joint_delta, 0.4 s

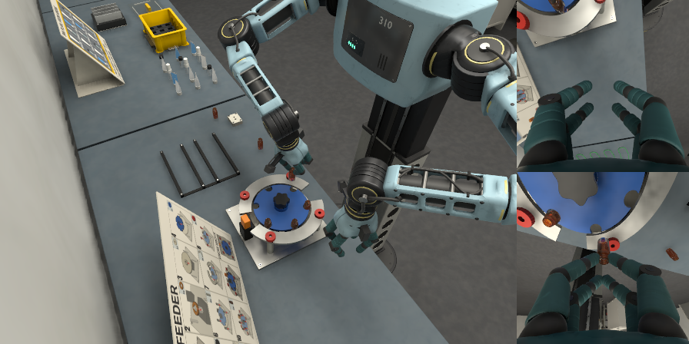R joints 67 13 -94 96 -95 92 -24, 303 5 1005, -33 -10 -94, 30 -95 0, 9, tips 18 -11 131, 19 14 131, -19 5 131, -19 -7 131. L joints 65 77 -86 128 72 -77 35, 352 281 1031, 0 0 -100, -95 31 0, 28, tips 19 22 131, 19 -22 132, -19 -22 131, -19 22 131. Torso joints 876. Base. Camera 718 538 1753, -31 -57 -76, -87 50 -2

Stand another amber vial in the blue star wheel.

R491455481441483491444491t500505498i500493497m500490496r500510496 L500500500500500500500501t500500500i500499500m500500500r500499500 B500500500
